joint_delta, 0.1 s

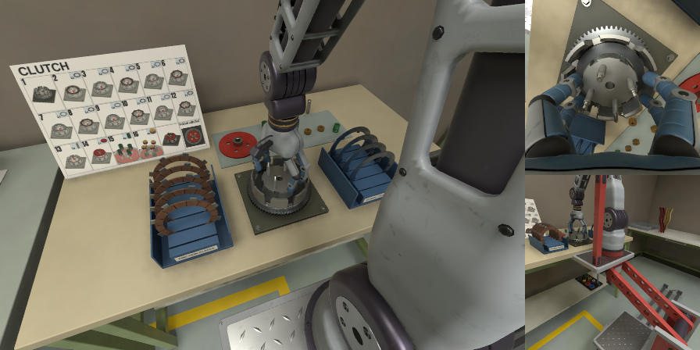R joints -1 11 138 0 32 -29, 633 3 944, 0 0 -100, 87 50 0, 86, tips 19 -51 147, 18 51 147, -18 51 147, -18 -51 147. Torso joints 405. Base. Head -19 49. Camera 287 165 1373, 62 -21 -76, -32 -95 0

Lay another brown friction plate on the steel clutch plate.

R501493499500509499501t500500500i500500500m500500500r500500500 B500500500
